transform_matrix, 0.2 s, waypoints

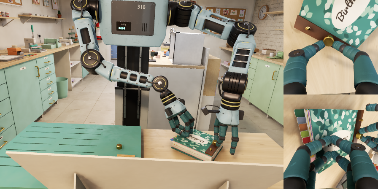R 385 240 50, 39 51 -77, 47 61 64, 0, tips 18 -4 129, 19 5 131, -19 6 132, -19 -3 130. L 453 353 60, -1 1 -100, -99 14 1, 13, tips 19 11 130, 19 -18 133, -19 -56 131, -19 56 131. Base. Camera 1062 39 441, -94 2 -33, 0 100 4
right matrix: -0.793 0.466 0.392 0.385 0.609 0.610 0.507 0.240 -0.003 0.641 -0.768 0.050; gripper: 0.000; thumb: 0.018 -0.004 0.129; index: 0.019 0.005 0.131; middle: -0.019 0.006 0.132; ring: -0.019 -0.003 0.130
left matrix: -0.139 -0.990 -0.006 0.453 -0.990 0.139 0.005 0.353 -0.004 0.007 -1.000 0.060; gripper: 0.013; thumb: 0.019 0.011 0.130; index: 0.019 -0.018 0.133; middle: -0.019 -0.056 0.131; ring: -0.019 0.056 0.131
base: 0.000 0.000 0.000

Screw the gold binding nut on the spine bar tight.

right matrix: -0.792 0.471 0.388 0.386 0.610 0.611 0.504 0.239 0.000 0.636 -0.772 0.045; thumb: 0.018 0.017 0.117; index: 0.019 -0.029 0.107; middle: -0.019 -0.030 0.106; ring: -0.019 0.029 0.106
left matrix: -0.276 -0.961 -0.007 0.457 -0.961 0.276 0.005 0.351 -0.003 0.008 -1.000 0.060; gripper: 0.003; thumb: 0.018 0.014 0.132; index: 0.019 -0.010 0.130; middle: -0.019 -0.056 0.132; ring: -0.019 0.055 0.131
